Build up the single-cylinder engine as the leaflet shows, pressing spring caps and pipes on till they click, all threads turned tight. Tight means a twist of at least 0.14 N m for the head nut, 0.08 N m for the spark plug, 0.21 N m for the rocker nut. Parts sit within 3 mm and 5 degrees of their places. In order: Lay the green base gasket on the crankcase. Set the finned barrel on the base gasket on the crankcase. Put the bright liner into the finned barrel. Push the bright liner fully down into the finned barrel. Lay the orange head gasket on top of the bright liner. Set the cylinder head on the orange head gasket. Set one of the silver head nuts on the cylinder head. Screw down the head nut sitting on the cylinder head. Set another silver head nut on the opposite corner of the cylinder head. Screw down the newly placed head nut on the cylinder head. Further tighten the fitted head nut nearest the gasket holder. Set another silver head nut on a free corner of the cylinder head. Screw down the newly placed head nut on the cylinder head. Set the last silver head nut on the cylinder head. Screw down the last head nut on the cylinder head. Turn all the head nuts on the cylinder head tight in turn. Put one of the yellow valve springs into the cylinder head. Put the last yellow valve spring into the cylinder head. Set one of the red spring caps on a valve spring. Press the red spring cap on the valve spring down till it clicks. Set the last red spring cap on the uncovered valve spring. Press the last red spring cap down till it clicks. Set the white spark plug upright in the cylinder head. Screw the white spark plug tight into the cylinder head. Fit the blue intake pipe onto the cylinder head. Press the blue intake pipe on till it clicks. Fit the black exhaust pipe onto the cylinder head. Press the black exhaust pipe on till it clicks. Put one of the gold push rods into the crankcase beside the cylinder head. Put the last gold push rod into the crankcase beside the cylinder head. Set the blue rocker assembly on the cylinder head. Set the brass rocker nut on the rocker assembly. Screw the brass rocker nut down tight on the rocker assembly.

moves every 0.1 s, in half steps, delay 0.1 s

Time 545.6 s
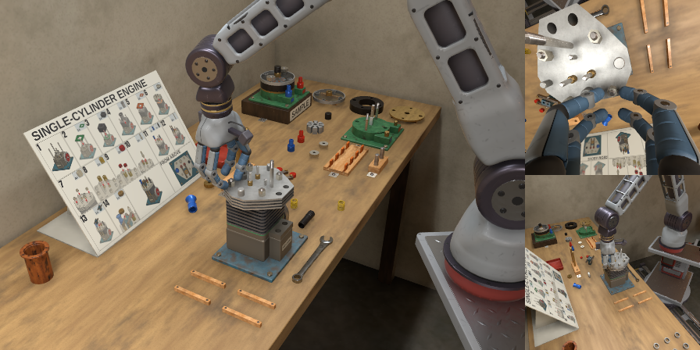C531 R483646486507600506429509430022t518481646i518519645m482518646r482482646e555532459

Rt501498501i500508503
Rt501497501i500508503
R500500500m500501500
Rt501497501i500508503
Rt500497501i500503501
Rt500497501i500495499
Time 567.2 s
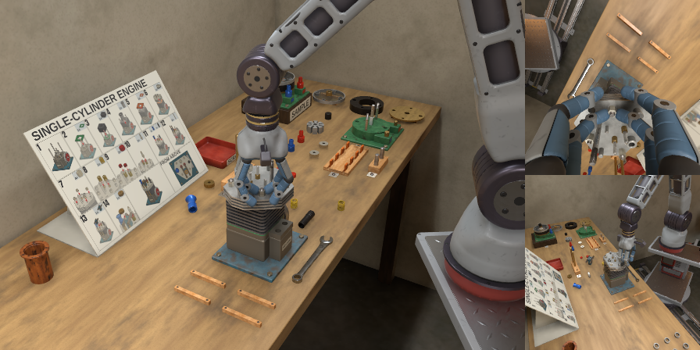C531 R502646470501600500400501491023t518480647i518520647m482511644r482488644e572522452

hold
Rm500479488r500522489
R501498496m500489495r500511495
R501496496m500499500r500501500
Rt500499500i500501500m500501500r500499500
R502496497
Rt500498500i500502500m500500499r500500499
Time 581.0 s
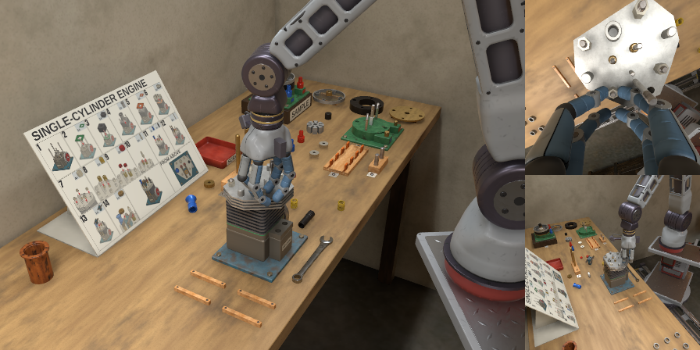C531 R504646470500600500584500554011t519488647i518515647m482510647r482492647e574522452

R503504499m500495500
Rt500518492i500475489m500477487r500524486
Rt500534478i500455469m500457465r500543463
Rt500543464i500446448m500449443r500552441
Ri500447449m500450445r500551443
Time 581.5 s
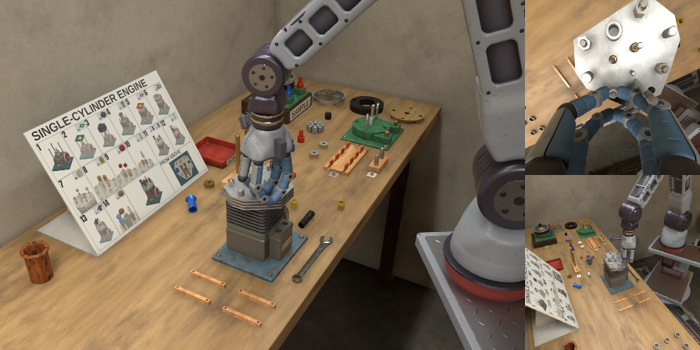C531 R504646470500600500584500554005t519491645i518513645m482505645r482496646e574522452

R502502501501504498500t499541466i500447449m500450446
R498502499501526498500m500451447
R495500497500546500500i500447450
R495500497500546500500
R497500498500534500500
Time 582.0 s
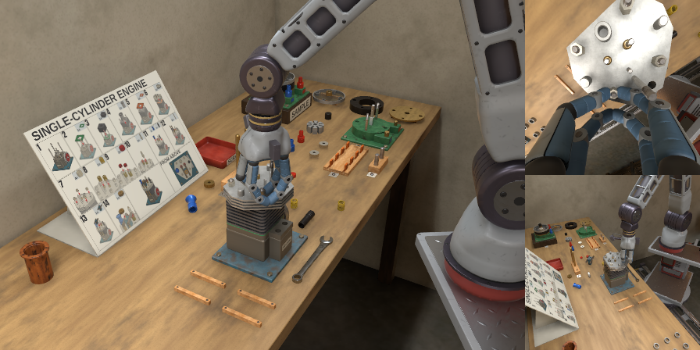C531 R503646470500600500594500533005t518491645i518513645m482505645r482496646e573522452

R498500499500518500500
hold
hold
Rt501539470i500448454m500452451r500550448
R501500498498504499500t501536474i500451460m500455458r500547455
R498500499498526499500t501534477i499453464m500457462r500545459
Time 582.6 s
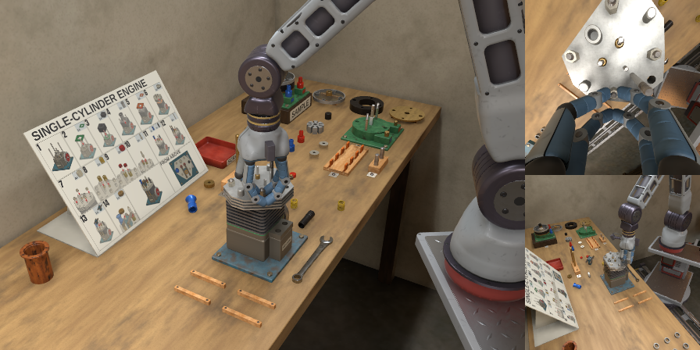C531 R503646470500600500597500525005t518492645i518513645m482505645r482496646e573522452

R494502498500546500500t501533478i499455467m500458465r500543462
R494502498500546500500t501532480i499456469m500460467r500542465
R497502498500532500500t500531480i499457470m500460468r500541466
R498502499500518500500t500530481i499458471m500461469r500541467
Ri499459472m500462470r500540468
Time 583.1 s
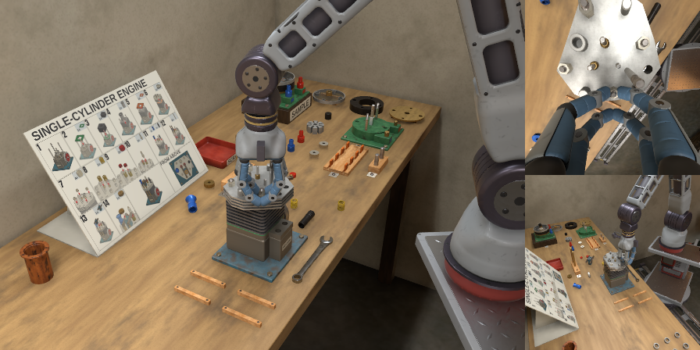C531 R501646469500600500600500496006t519491646i518513645m482505645r482496646e572523452

hold
Rt500529482i499459473m500462471r500539469
Ri499460473
Ri499460473m500463471
Rt500523488i499468482m500470481r500531479
R501500498t500508497i500488496m500489495r500512495
Rt500499500i500500501m500499500r500500501
R501500498i500501500m500500499r500499500
R500500500t500500499m500500499
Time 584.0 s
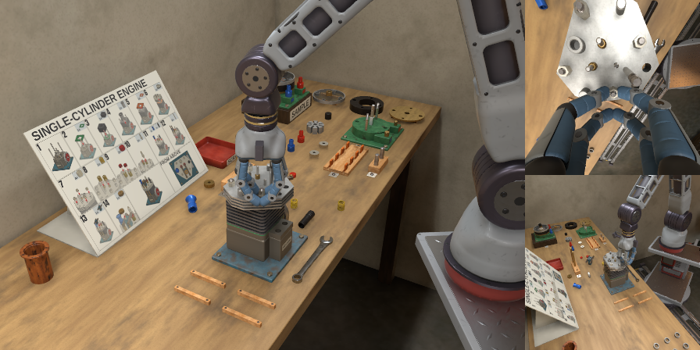C531 R502646469500600500600500494010t519488646i518514646m482507646r482494647e572523452

R500500500500494500500t500500499i500501499m500500499r500500499
R503498499500484500500t500498499i500502499m500502499r500498499
R507498500500458500500t500493500i500507500m500508500r500492500
R512498501500432500500t500491500i500509500m500510501r500488500
R512500504500418500500t500494501i500506501m500509501
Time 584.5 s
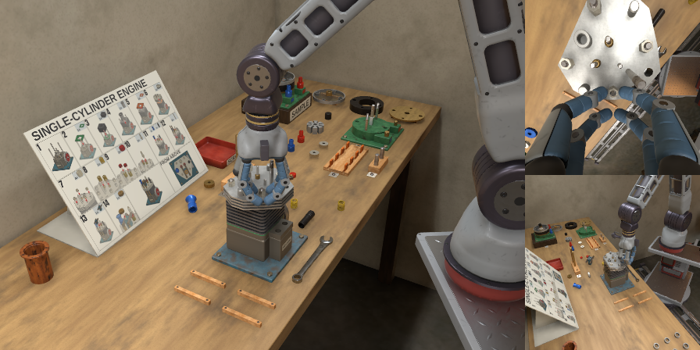C531 R503646469500600500596500530025t519481646i518522646m482515646r482486646e573522452

R511500505500420500500t500498501i500502501m500506501r500493500
R507502505500450500500i500499500
R503502502500480500500i500497500
Ri500497500
hold
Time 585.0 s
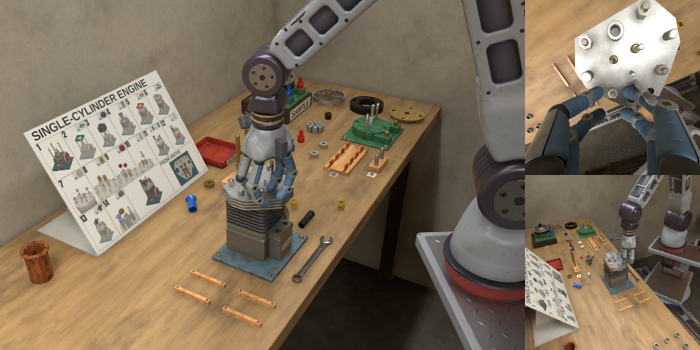C531 R504646470500600500582500557024t519480647i518521646m482519646r482481646e574522452

hold
Rt500504500i500497500m500497500r500503500
R500504500t500506500i500495500m500495500r500505500
hold
Rt500506500i500495500m500495500r500505500
Rt500506500i500495500m500495500r500505500
Rt500506500i500495500m500495500r500505500
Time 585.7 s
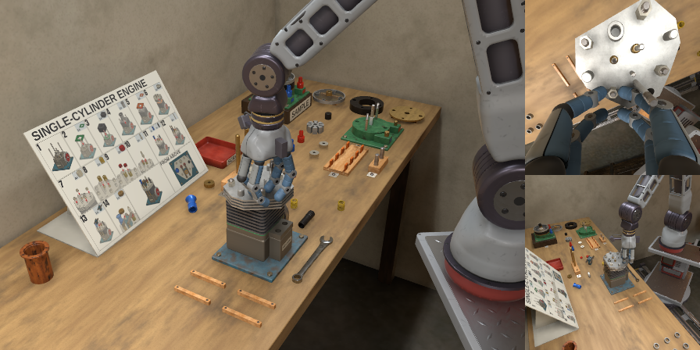C531 R504646470500600500582500557013t519486647i518516647m482514647r482486646e574522452

Rt500500499i500500499m500495500r500505500
R501504498499504497500i500500499m500495500r500505500
R498504499498522499500m500495500r500505500
R495504497500542500500m500498500r500503500
R492502497500552500500t500510497i500487496m500488494r500512494
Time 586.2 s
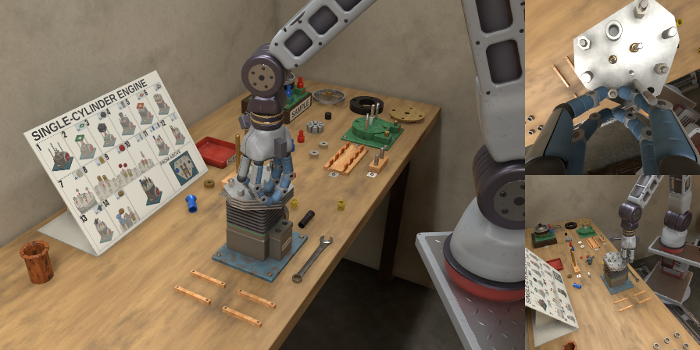C531 R504646470500600500590500544013t519486646i518515646m482507647r482493647e574522452

R491502496500554500500t500519491i500475488m500476485r500524485
R491502499500554500500t500525487i500466481m500468478r500531478
R492502497500552500500
R494500498498542499500r500530480
R494500498498530499500t500522488
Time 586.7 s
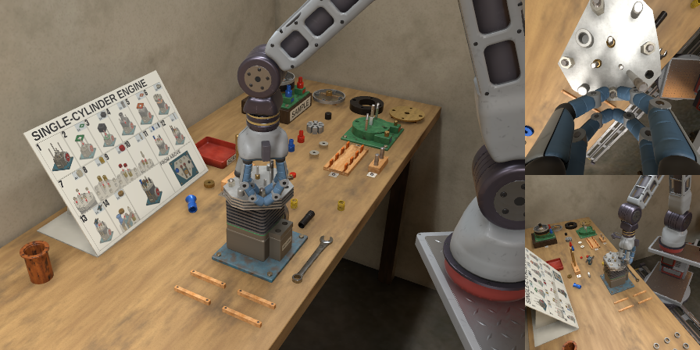C531 R502646469500600500600500504007t519490645i518513645m482505645r482495645e572523452

R497502501500516500500
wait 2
R500500500t500517492i500475488m500476486r500523487
Rt500506498i500491497m500491496r500508496
R500498500t500499500i500500501m500500501r500500501
R500498500500498500500i500501500m500501500r500499500
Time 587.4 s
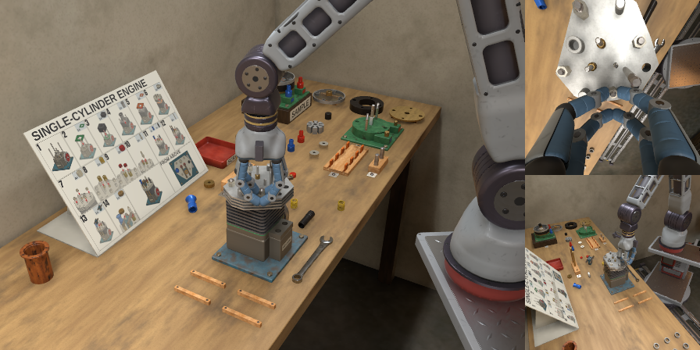C531 R502646469500600500600500494008t518489646i518513646m482505645r482494645e572523452

R501498498500494500500t500500499
R501498498500484500500t500500499i500500499m500500499r500500499
R507498500500458500500t500498499i500502499m500502499r500498499
R511500502500432500500t500493500i500506500m500508500r500492500
R514500505500418500500t500491501i500507500m500510501r500490501
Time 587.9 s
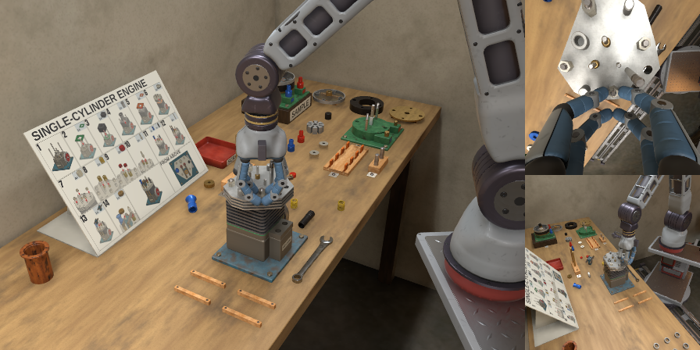C531 R503645469501600500599499515013t518486645i518516646m482508645r482492645e573522452

R511502505500422500500t500494501i500505501m500509501r500491501
R508500503500450500500t500499501i500501501m500506501r500494501
R503502502500480500500
Ri500498500
Ri500498500
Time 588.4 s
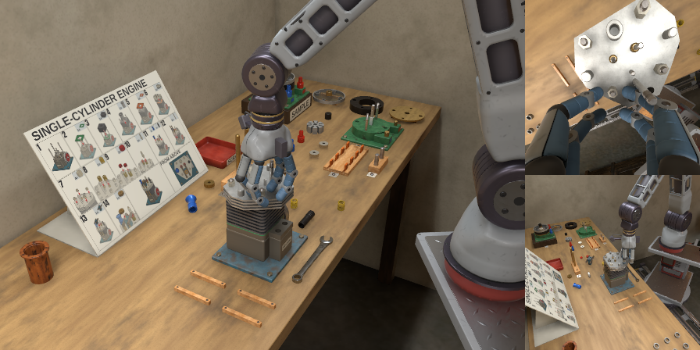C531 R505646470501600500582500557024t518481647i518521647m482518647r482482646e574522452

Ri500498500
Ri500498500
Rt500502500i500498500m500498500r500502500
R498502499t500505500i500495500m500495500r500505500
R498504499t500505500i500495500
Rt500505500i500499500m500495500r500505500
Rt500505500i500502500m500495500r500505500
Rt500505500m500495500r500505500
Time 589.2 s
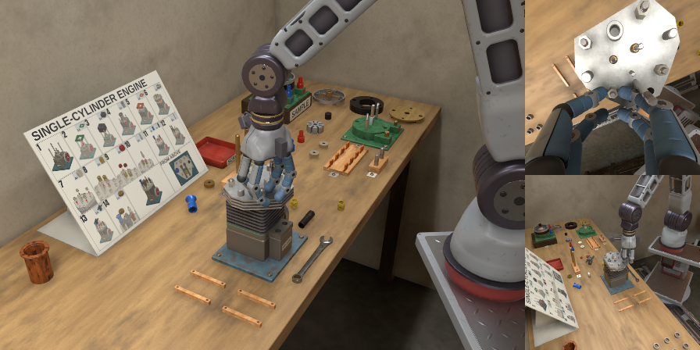C531 R504646470500600500583500556014t518486647i518516646m482513647r482487647e574522452

Rt500505500m500495500r500505500
Rt500499500m500495500r500505500
Rt500499500m500495500r500505500
Rt500506498i500493498m500494497r500506497
Rt500516493i500480492m500482490r500518490
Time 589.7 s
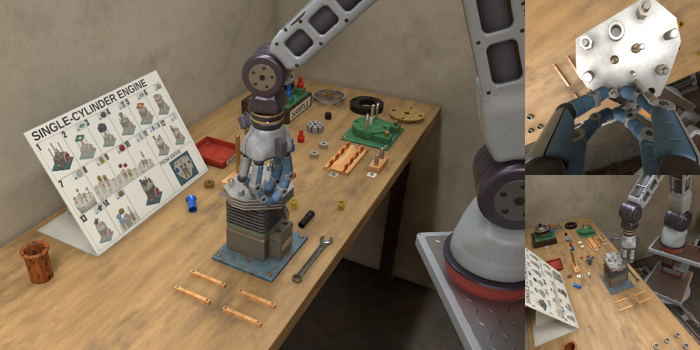C531 R504646470500600500582500557014t518488647i518518646m482507647r482493647e574522452

Rt500524488i500469485m500471481r500529481
Rt500525486i500469483m500469479r500531479
hold
hold
R500502500501512498500
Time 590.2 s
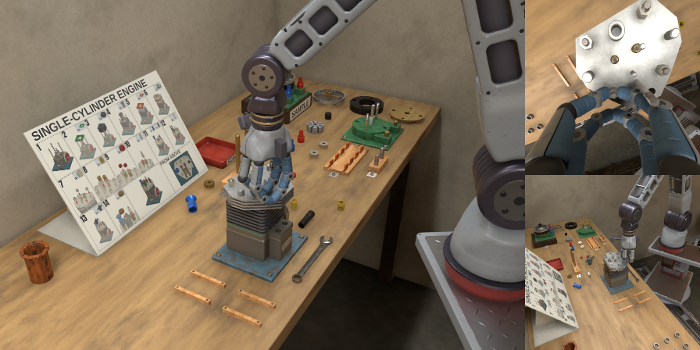C531 R504646470500600500582500557007t518491646i518514645m482505645r482495645e574522452

R498502499501524498500
R498502499498526499500
R500502500498520499500
R500502500500512500500
hold
